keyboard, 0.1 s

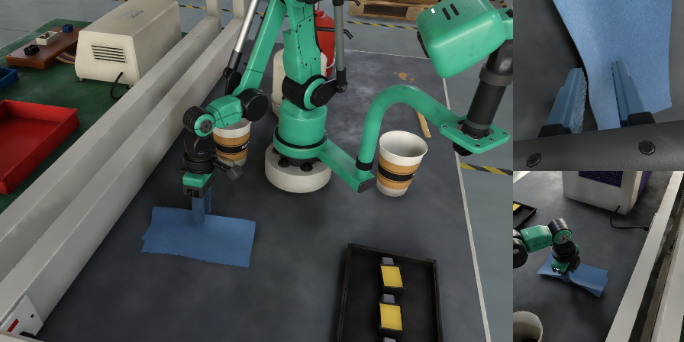R -96 545 552, -3 99 -14, -26 -14 -96, 22. Camera 587, 0 63 78, 100 -1 0

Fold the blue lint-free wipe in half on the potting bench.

> a16 r3 w1 i2 l1 x22
